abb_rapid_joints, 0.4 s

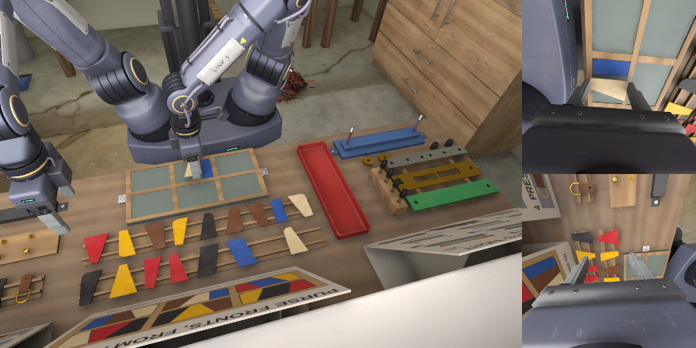R joints 8 14 5 95 -22 72 -86, 435 -302 161, 0 1 -100, -100 0 0, 75. L joints -32 41 25 118 -38 48 -3, 260 -57 30, 0 0 -100, 100 0 0, 68. Torso joints 380. Camera 847 -46 674, -61 18 -77, 26 97 2
T_ROB_R: MoveAbsJ [8.1,13.7,5.3,95.2,-22.2,71.7,-85.7], vmax, fine, tool0;
T_ROB_R: g_MoveTo 75.0;
T_ROB_L: MoveAbsJ [-32.4,40.8,25.5,118.4,-38.3,48.3,-3.1], vmax, fine, tool0;
T_ROB_L: g_MoveTo 67.5;
Set_torso [379.9];

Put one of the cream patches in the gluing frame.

T_ROB_L: MoveAbsJ [-32.7,42.0,24.6,118.7,-39.3,46.9,-2.4], vmax, fine, tool0;
T_ROB_L: g_MoveTo 64.5;
